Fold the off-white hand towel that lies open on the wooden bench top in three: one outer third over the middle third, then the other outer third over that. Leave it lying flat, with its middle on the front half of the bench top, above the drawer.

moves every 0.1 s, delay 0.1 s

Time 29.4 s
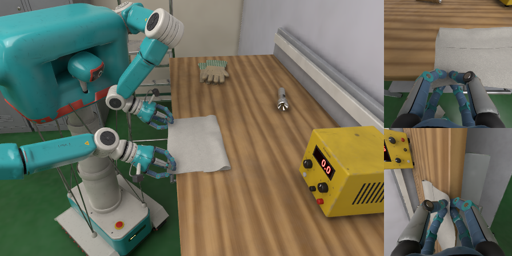C536 R485644394583554509454559566006t500491623i510500624m500511624r490500623e383595350 L479643456584554509546441434009t500511623i512500624m500488624r489500624e478558458

R499496501t500505500i493500499m500494500r505500500 L499496501t500494500i494500500m500506500r506500500
R499495500t500507499i491500500m500492500r506500499 L499496501t500493499i493500499m500507499r508500499
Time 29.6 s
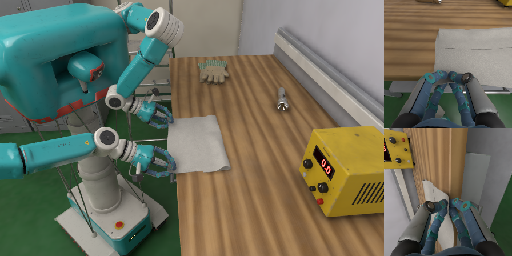C536 R484643394583554509454559566005t500491625i510500625m500509625r491500624e383594350 L479643456584554509546441434006t500510625i510500625m500490625r490500625e478557458

R502490501500500502500t500509498i495500498m500490500r509500501 L502491501499500502500t500491498i490500500m500510500r508500500
R507482501499500505500t500504498i496500497m500490499 L507482501499500505500t500496498i489500500r504500498
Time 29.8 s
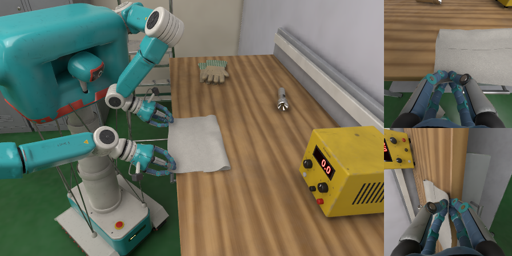C536 R485641394583555509454559566003t500492626i510500627m500508627r491500626e384592350 L479641456583555509546441434005t500509626i510500627m500491627r490500627e479555459

R507482502499500506500t500507496i491500496m500491496r512500497 L507481501499500506500t500489495i488500493m500513493r514500494
R503490501t500512494i481500494m500483492r515500490 L503490501t500485492i481500487m500520488r522500490
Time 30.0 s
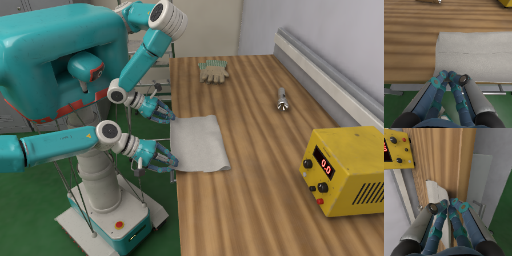C536 R487638394580559509451557566002t500492625i510500626m500508628r492500628e387586350 L481637456580559508549443434004t500509626i508500628m500491628r491500627e483550463

R500497500500500501500t500516491i475500489m500476487r521500485 L500497500t500481489i476500482m500525483r527500486
Rt500517490i472500486m500473485r524500483 Lt500483490i477500484
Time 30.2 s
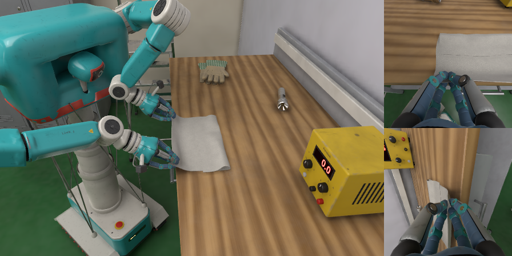C536 R487637394580560509450557566000t500494625i509500628m500507628r493500627e388585350 L481637456580560508549443434000t500505625i507500626m500492626r493500627e483549463

Ri473500485
Rr523500485 Lm500523485
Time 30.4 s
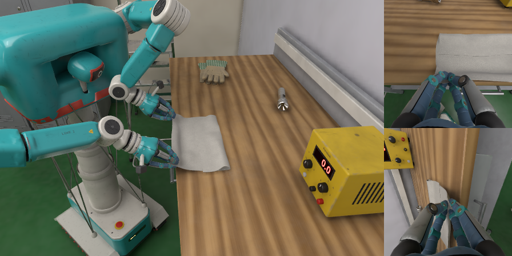C536 R487637394580560509450557566000t500494625i508500628m500507628r493500626e388585350 L481637456580560508549443434000t500505624i508500626m500493626r494500627e483549463

R499498500 Li477500485
R502496500500500501500 L502496501500500501500
R512487501499500505500 L512487502500500505500
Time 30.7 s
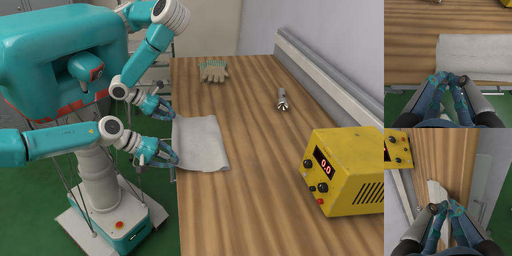C536 R487637394580560509450556566000t500494625i508500628m500507628r493500626e388584350 L481637456580560508549443434000t500505624i508500626m500492626r494500627e484548464

R522479502499500509500 L522479503499500509500
R527479503499500509500 L527480504499500510500
